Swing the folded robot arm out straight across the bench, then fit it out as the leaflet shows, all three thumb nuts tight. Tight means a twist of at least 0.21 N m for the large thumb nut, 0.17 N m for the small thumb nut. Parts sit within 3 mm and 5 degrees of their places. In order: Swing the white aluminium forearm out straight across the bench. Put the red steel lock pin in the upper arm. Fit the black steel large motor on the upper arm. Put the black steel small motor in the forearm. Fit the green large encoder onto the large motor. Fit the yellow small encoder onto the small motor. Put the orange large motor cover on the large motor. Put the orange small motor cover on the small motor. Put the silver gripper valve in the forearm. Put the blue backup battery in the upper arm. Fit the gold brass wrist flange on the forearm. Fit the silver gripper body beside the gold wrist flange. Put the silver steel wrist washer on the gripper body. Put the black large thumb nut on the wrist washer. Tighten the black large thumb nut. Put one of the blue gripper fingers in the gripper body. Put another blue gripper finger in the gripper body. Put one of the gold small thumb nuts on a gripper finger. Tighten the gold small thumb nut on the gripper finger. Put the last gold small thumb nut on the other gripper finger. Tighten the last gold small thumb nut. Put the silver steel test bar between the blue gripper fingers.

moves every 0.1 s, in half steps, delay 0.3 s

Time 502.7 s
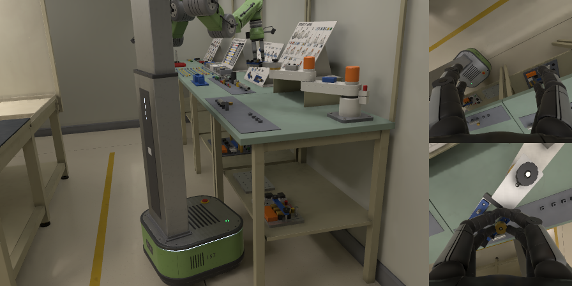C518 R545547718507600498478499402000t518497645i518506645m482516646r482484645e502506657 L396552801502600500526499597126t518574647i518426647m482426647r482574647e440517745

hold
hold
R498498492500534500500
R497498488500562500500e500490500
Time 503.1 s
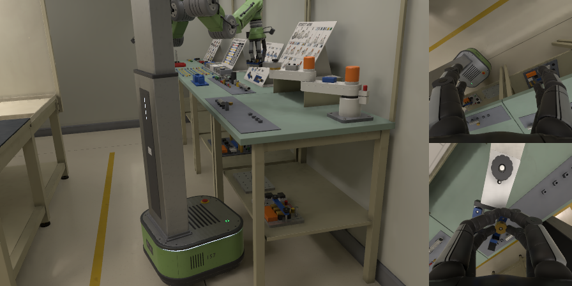C518 R545547718506600496453499412000t518497645i518506645m482516646r482484645e502507658 L396552801502600500526499597126t518574647i518426647m482426647r482574647e440517745

R497498490500548500500e499486498
hold
hold
hold
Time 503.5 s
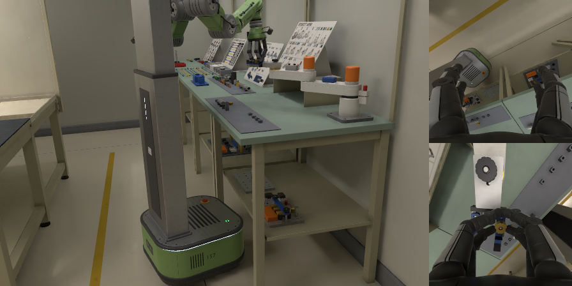C518 R544547717504600495430499429000t518497645i518506645m482516646r482484645e502505658 L396552801501600500526499597126t518574647i518426647m482426647r482574647e440517745

Rt500521486i500467477m500465480r500535480
R503498495500498500500t500506495i500485491m500480491r500520491
R503498497500480500500t500487500i500509499m500500499r500500499
R506498498500456500500t500481502i500518502m500507501r500492501
R505498505500428500500m500508501r500492501
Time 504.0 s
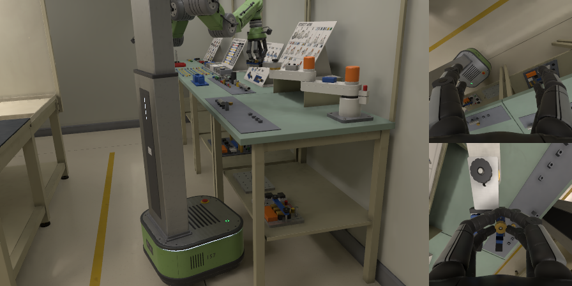C518 R544547717504600495430499429000t518496645i518506645m482516646r482484646e502505658 L397552801502600500526499597126t518574647i518426647m482426647r482574647e440517745

R507500509500410500500m500508501r500492501
R502500508500418500500m500504500r500497500
R502498506500438500500i500502500m500501500
R501500502500466500500m500499500r500501500
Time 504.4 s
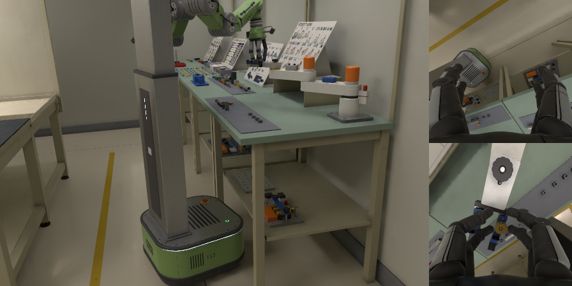C518 R546547718506600497470499404028t518478647i518522647m482523647r482476647e502504657 L397552801502600500526499597126t518574647i518426647m482426647r482574647e440517745

R500500500r500501500
Rm500499500
hold
Rt500504500i500496500m500497500r500502500
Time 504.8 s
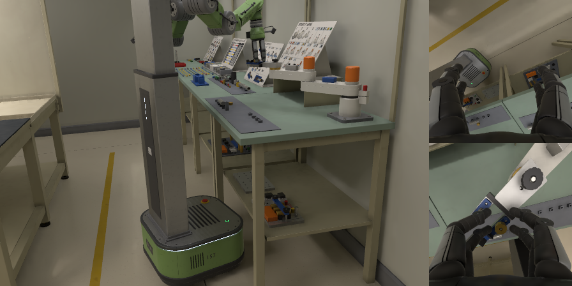C518 R546547718507600498499498400031t518477647i518524647m482524647r482476646e502503657 L397552801502600500526499597126t518574647i518426647m482426647r482574647e440517745

Rt500506500i500494500m500495500r500505500
Rm500495500
Rt500506500i500494500m500495500r500505500
Rt500506500i500494500m500495500r500505500
Rt500506500i500494500m500499500r500505500
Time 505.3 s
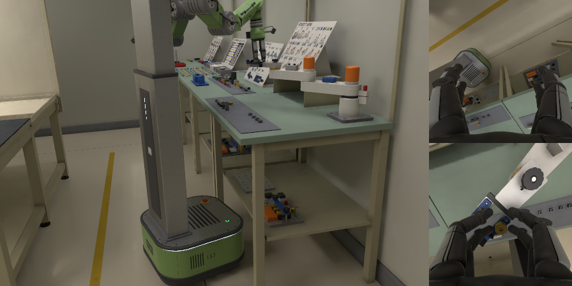C518 R546547718507600498499499400021t518482647i518519647m482520647r482480646e502503657 L397552801502600500526499597126t518574647i518426647m482426647r482574647e440517745

Rt500506500i500494500r500501500
Rt500506500i500494500r500499500
Rt500506500i500494500
Rt500505500i500494500
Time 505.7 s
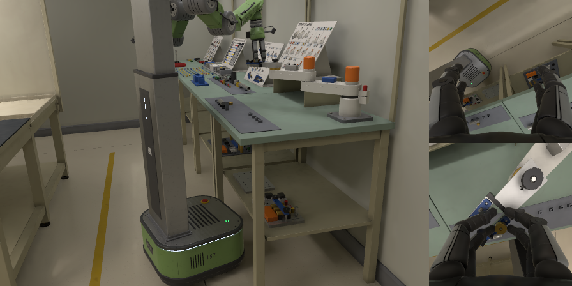C518 R546547718507600499499499400008t518489647i518513647m482520647r482482647e502503657 L397552801502600500526499597126t518574647i518426647m482426647r482574647e440517745

Rt500503498i500496498m500495498r500505498
Rt501511494i500484491m500481493r500519493
Rt501520487i500470481m500467484r500532484
R499498498t500527482i500462472m500459475r500541475
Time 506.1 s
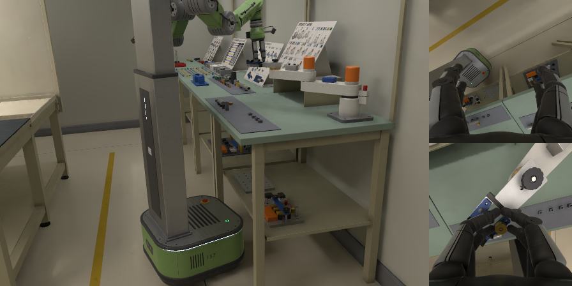C518 R546547718507600498499499400000t518495646i518506646m482518646r482483646e502503657 L397552801502600500526499597126t518574647i518426647m482426647r482574647e440517745

hold
hold
Rt500525483i500464473
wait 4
R501498496502510499500
R502498493502520499500
R502498493501528502500
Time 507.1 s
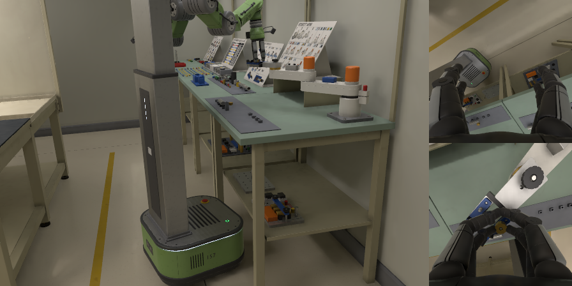C518 R546547718507600498499499400000t518496645i518506645m482517646r482485646e502503657 L396552801502600500526499597126t518574647i518426647m482426647r482574647e440517745

R502498493501532502500
R502498493500522500500
hold
hold
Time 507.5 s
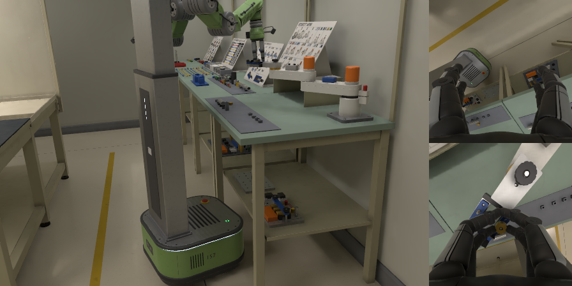C518 R545547718506600498481499402000t518496645i518506645m482516646r482485646e502504657 L396552801502600500526499597126t518574647i518426647m482426647r482574647e440517745

R502498491500534500500
R501498487500562500500
R501498489500550500500
hold
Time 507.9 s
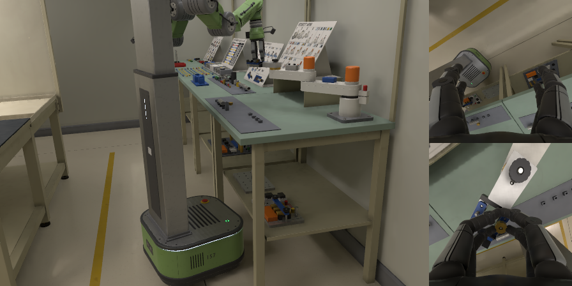C518 R545547718506600497469499405000t518496645i518506645m482516646r482484646e502504657 L396552801502600500526499597126t518574647i518426647m482426647r482574647e440517745

hold
hold
Rt500524484i500464474m500463477r500538476
R509498493500498500500t500515490i500475483m500472485r500529484
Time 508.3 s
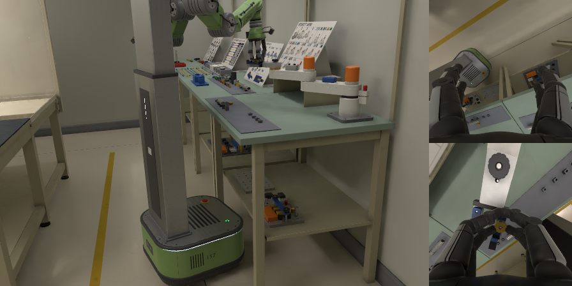C518 R544547718505600496450499414000t518496645i518506645m482515645r482485646e502505657 L396552801502600500526499597126t518574647i518426647m482426647r482574647e440517745

R509498495500486500500t500496498i500498496m500492496r500509495
R510498497499470498500t500482501i500516501m500507501r500494500
R509498502499452498500t500482502i500518502m500509501r500492501
R507500504500438500500m500509501r500492501
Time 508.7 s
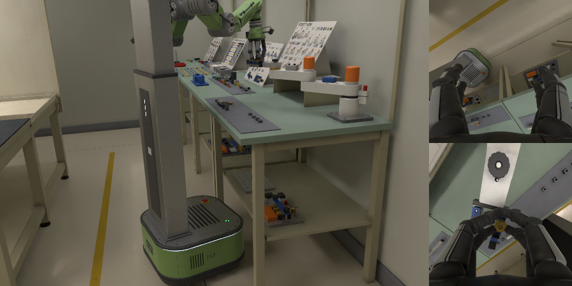C518 R544547718505600496453499412000t518495645i518505644m482515645r482484646e502505657 L396552801502600500526499597126t518574647i518426647m482426647r482574647e440517745

R504500505500444500500m500506501
R499500504500460500500m500502500r500498500
R497500503500478500500m500499500
Rr500501500
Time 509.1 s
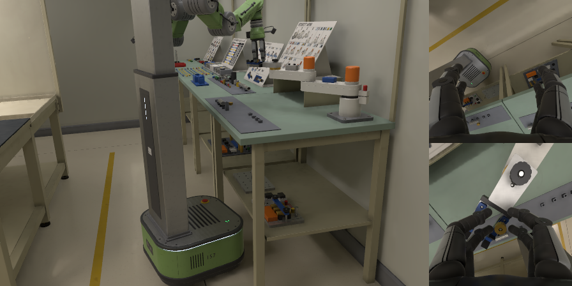C518 R546547718507600498489499401029t518477646i518522646m482524646r482476647e502503657 L397552801501600500526499597126t518574647i518426647m482426647r482574647e440517745

hold
hold
hold
hold
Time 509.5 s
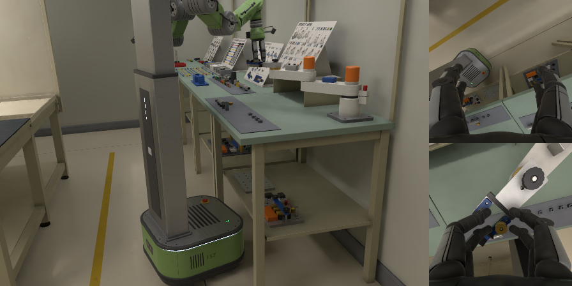C518 R546547719507600499499499400030t518477647i518523646m482523646r482476647e502503657 L396552801502600500526499597126t518574647i518426647m482426647r482574647e440517745

Rt500505500i500495500m500496500r500505500
R501498496
Rt500505500m500496500r500505500
Rt500505500i500495500m500496500r500505500
Rt500505500i500495500m500496500r500505500
Rt500505500m500496500r500501500
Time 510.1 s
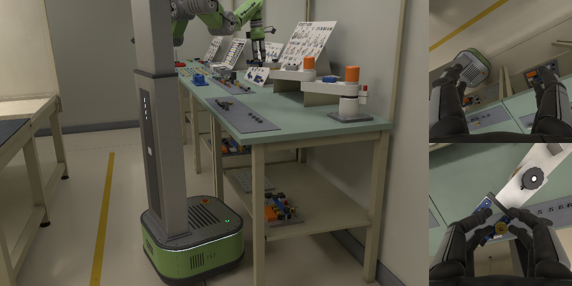C518 R546547718507600499499499400022t518481647i518519646m482520646r482480647e502503657 L397552801502600500526499597126t518574647i518426647m482426647r482574647e440517745

Rt500505500i500495500m500501500
Rt500505500i500495500m500501500
Rt500505500i500495500
Rt500505500i500495500
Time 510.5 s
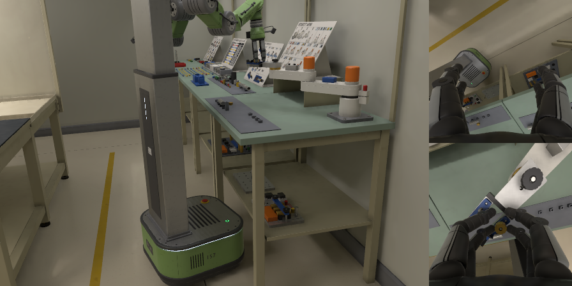C518 R546547718507600499499499400012t518487647i518514646m482518647r482482647e502503657 L397552801502600500526499597126t518574647i518426647m482426647r482574647e440517745

Rt500505500i500495500
Rt500504500i500495500
Rt500502498i500496498m500494498r500506498
Rt500511494i500483491m500481493r500520492
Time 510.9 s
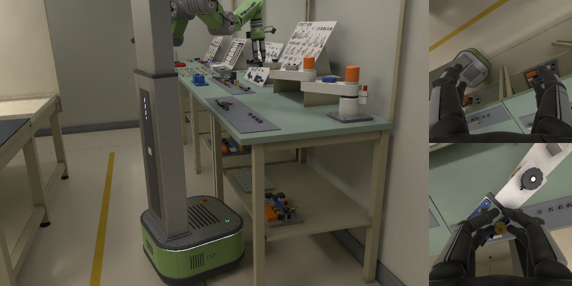C518 R546547718507600499499499400000t518493647i518509647m482519647r482481647e502503657 L397552801502600500526499597126t518574647i518426647m482426647r482574647e440517745

Rt500521487i500470480m500468484r500533483
Rt500527482i500463472m500460475r500541474
hold
Ri500464473m500461476r500540475
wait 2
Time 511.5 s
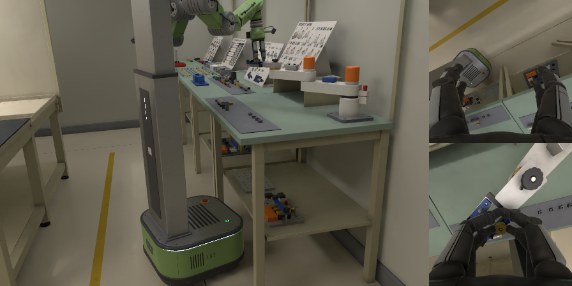C518 R546547718507600499499499400000t518496645i518506645m482516646r482484646e502503657 L397552801502600500526499597126t518574647i518426647m482426647r482574647e440517745

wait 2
R499498496500504500500
R499498496500514500500
R500498494500524500500
R500498492501532502500
R498498492500528500500
R498498494500516500500
hold
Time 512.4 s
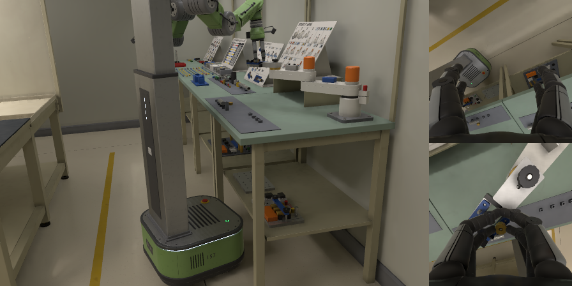C518 R546547718507600498487499401000t518496645i518506645m482516646r482484646e502504657 L397552801502600500526499597126t518574647i518426647m482426647r482574647e440517745

hold
hold
R502500493500532500500
R501500489500560500500
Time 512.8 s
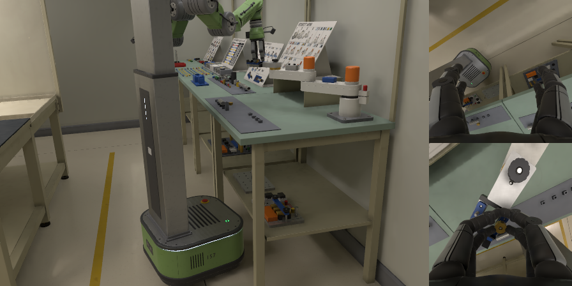C518 R545547718506600497477499403000t518496645i518506645m482516645r482484646e502504657 L396552801502600500526499597126t518574647i518426647m482426647r482574647e440517745

R501498489500548500500
hold
R510498493499504498500
Rm500465478
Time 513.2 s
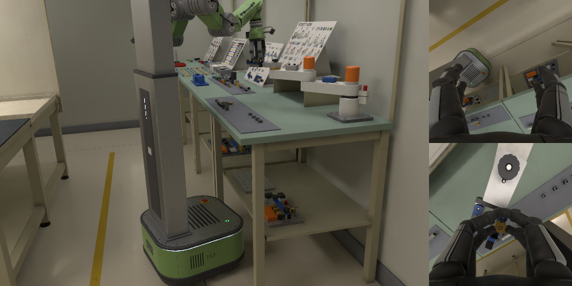C518 R544547718505600496453499412000t518496645i518506645m482515645r482484646e502505658 L396552801502600500526499597126t518574647i518426647m482426647r482574647e440517745

Rt501524484i500465474r500538476
Rt501515490i500475483m500474486r500529484
R510498491499496498500t500496499i500498497m500493497r500509496
R510498493499484498500t500482501i500516501m500508501r500493500
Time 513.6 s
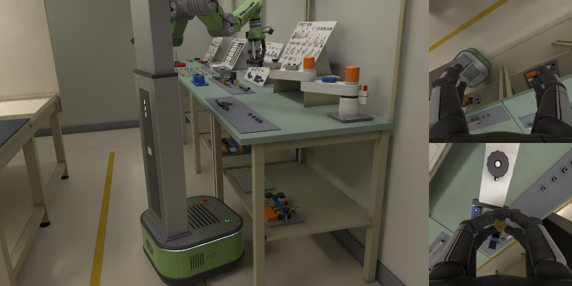C518 R544547718504600496449499414000t518496645i518506645m482514645r482485646e502505658 L396552801502600500526499597126t518574647i518426647m482426647r482574647e440517745

R512500497499470498500t500482502i500518502m500510502r500492501
R513500501500452500500m500510502r500492501
R505500505500438500500m500506501
R500498506500444500500m500502500r500498500
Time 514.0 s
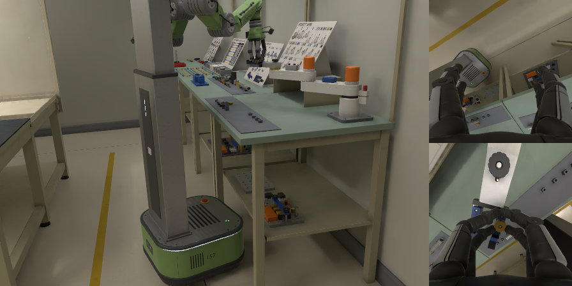C518 R545547717505600496456499410008t518486645i518511645m482518646r482481646e502504657 L396552801502600500526499597126t518574647i518426647m482426647r482574647e440517745

R497498505500458500500m500499500
R499500502502478499500r500501500
Rm500499500
R499500496500500500500
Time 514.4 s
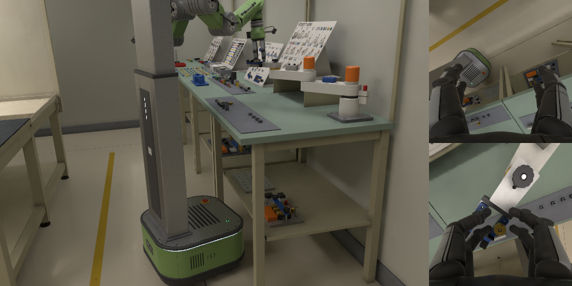C518 R546547718506600498493499400030t519477647i518523646m482525647r482476647e502503657 L397552801501600500526499597126t518574647i518426647m482426647r482574647e440517745

hold
hold
Rt500503500i500498500m500496500r500503500
R500498500t500505500i500496500m500494500r500506500
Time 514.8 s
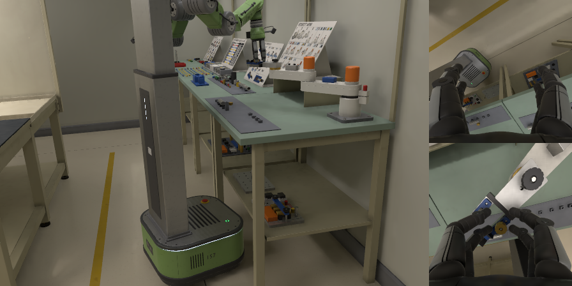C518 R546547718507600499499499400030t519477647i518523646m482524647r482476647e502503657 L396552801502600500526499597126t518574647i518426647m482426647r482574647e440517745

Rt500505500
Rt500505500i500496500m500494500r500506500
Rt500505500i500496500m500499500r500506500
Rt500505500i500496500r500503500
